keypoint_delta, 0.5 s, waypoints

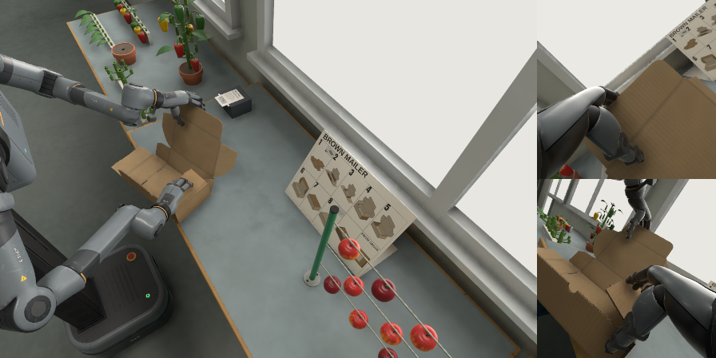R -313 1004 671, 3 89 46, 34 -44 83, 96, tips 17 -12 122, 29 108 123, 6 107 125, -18 107 121. L -268 861 938, 30 94 16, -81 35 -47, 75, tips 17 -1 124, 28 -93 125, 6 -93 124, -17 -93 121. Base. Camera 1895, 1 80 60, 100 -2 0

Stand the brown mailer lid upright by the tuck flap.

R500500502500500499500500499t501504501i500503498m500500500r500500499 L460480459503498505497502499t500500499i499506501m500500501r500499500
